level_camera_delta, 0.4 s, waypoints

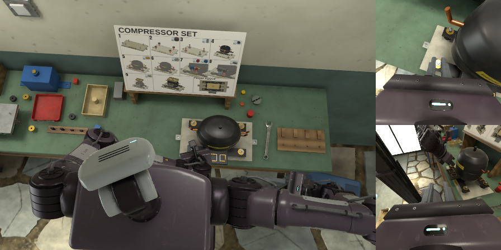R 274 1149 171, -89 40 23, 26 0 97, 24. L 18 1280 337, -14 76 64, 98 1 20, 12. Base. Camera 1339, 0 95 32, 100 0 0

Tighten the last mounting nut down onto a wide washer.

R500500500 L500501500500512500488 B500500500
